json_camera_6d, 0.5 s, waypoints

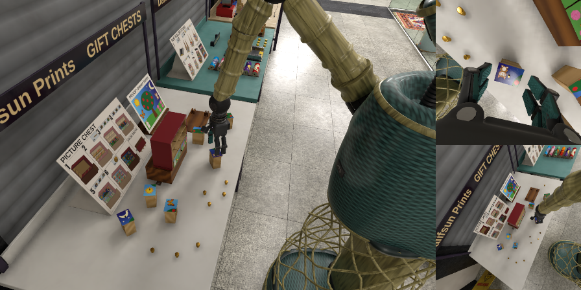R -5 4 1309, -5 75 66, -35 -64 69, 73. Base. Camera 987, 5 -75 -66
{"arm": {"position": [-0.005, 0.004, 1.309], "rotation": [-0.935, 0.196, -0.295, -0.351, -0.635, 0.688], "gripper": 0.073}, "base": [0.000, 0.000, 0.000]}

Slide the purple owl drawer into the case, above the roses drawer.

{"arm": {"position": [-0.008, 0.026, 1.329], "rotation": [-0.935, 0.197, -0.294, -0.351, -0.635, 0.689], "gripper": 0.070}, "base": [0.000, 0.000, 0.000]}
